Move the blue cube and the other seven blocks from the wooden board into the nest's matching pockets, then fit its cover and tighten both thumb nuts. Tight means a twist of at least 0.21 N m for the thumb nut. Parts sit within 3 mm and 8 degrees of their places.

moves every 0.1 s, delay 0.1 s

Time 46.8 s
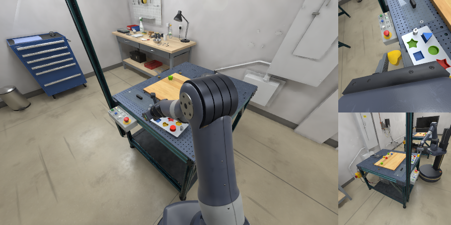C544 R465641391449568553572500570036e519545302 E500543

hold
B501499501
B502494505
B504487510
B507481514
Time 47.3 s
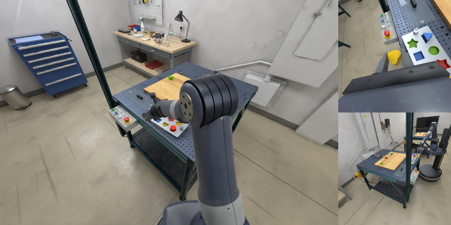C544 R466641391450568553572499570036e519545302 E500543

B509475519
B512469524
B514463528
B516457533
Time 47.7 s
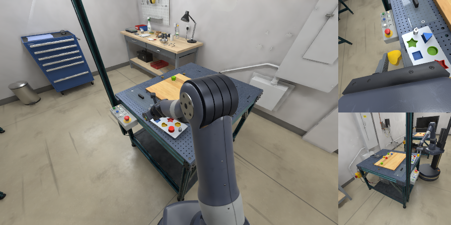C544 R466640391449568553572499570036e518545302 E500543

B518453536
B520449540
B522445543
B523441546
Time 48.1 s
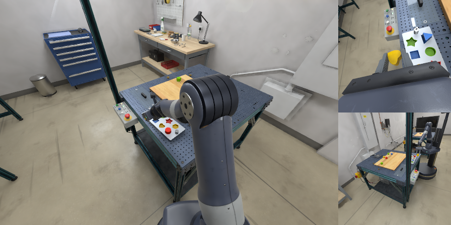C544 R465641391449568553572499570036e517545302 E500543

B525438548
B526436550
B526434551
B526433552
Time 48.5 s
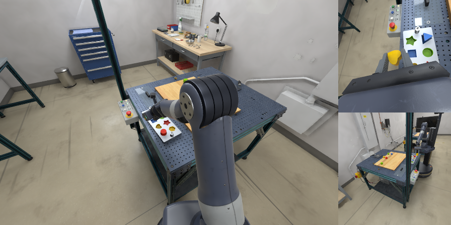C544 R465641391449568553572499570036e516545301 E500543

B527433552
B527434551
B526435550
B525437550
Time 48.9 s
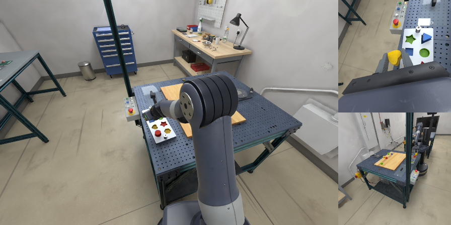C544 R465641391449568553572500570036e516545301 E500543

B524438549
B523442545
B522444543
B521447541
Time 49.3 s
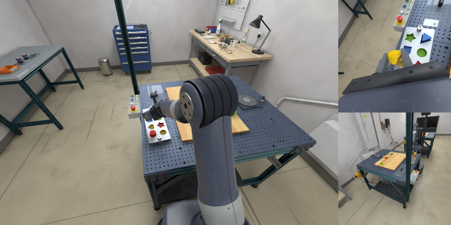C544 R465641391449568553572499570036e516545302 E500543

B519452537
B516458533
B514462530
B512468525
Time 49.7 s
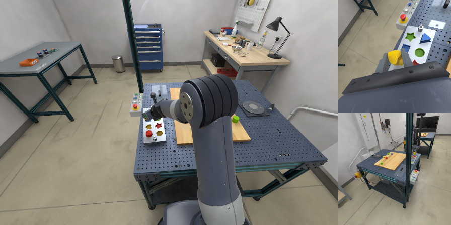C544 R465641391449568553572500570036e517545302 E500543

B510473520
B508479516
B505486511
B502493505
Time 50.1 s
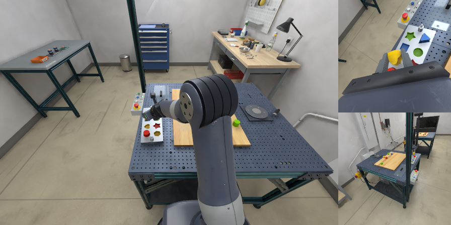C544 R465641391449568553572500570036e518545302 E500543

hold
hold
hold
hold
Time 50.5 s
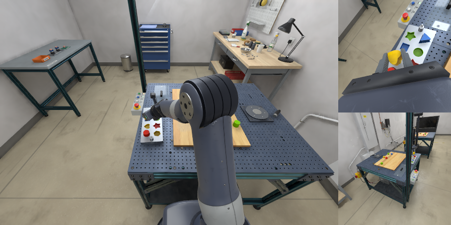C544 R465641391449568553572500570036e519545302 E500543

R500506500
R499514502
R497521504
R497525504
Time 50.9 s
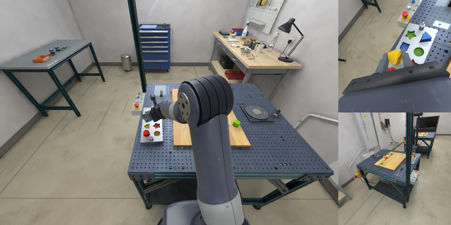C544 R465645392449568553572500570036e518546304 E500543

R497526504
R497524503
R497521503500499500500
R498515502
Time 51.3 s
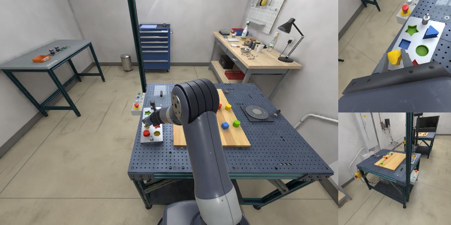C544 R463656394449568552572500570036e514552311 E500543

R500507501
hold
hold
hold
R500500498
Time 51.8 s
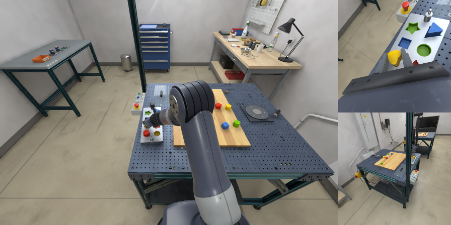C544 R462659395449568552571500570036e513555314 E500543

R499503498
R499504498
R500504499501500501500
R501504499
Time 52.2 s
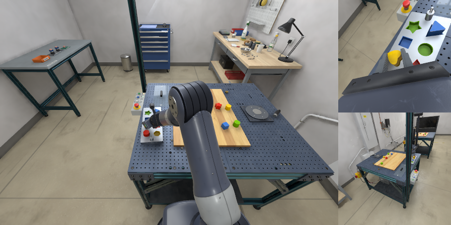C544 R462661394449568552571500570036e513556315 E500543

R501504499
R501504499
R501504499
R501505499
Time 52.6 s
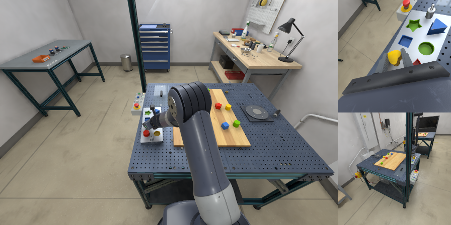C544 R462663394449568553571500570036e512557316 E500543

R501504499
R501504500
R501504500
R501502499
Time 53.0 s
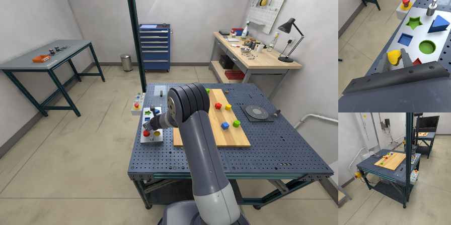C544 R462666394449568553571500570036e512558317 E500543

R501501499
hold
hold
R501499499
hold
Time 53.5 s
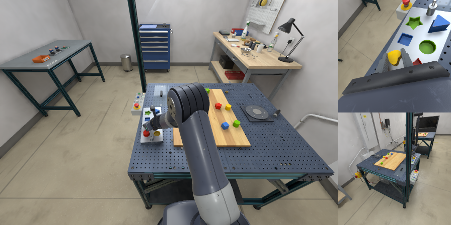C544 R462666394448568553571500570036e512559318 E500543

hold
hold
R501499500500500500514
R501499500500500500509
hold
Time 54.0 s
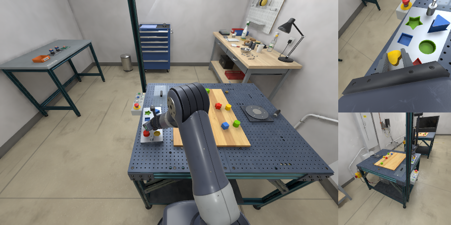C544 R462666394449568552571500570041e512558317 E500543

R500499499
R500496499
R501489499
R505481500500500500518
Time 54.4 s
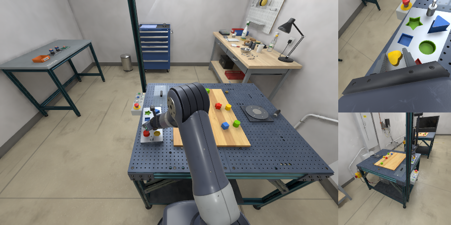C544 R462665394449568552571500570045e512558317 E500543

R514473503500501500500
R527473507500502500500
R541480511500503500500
R550490514500504500500
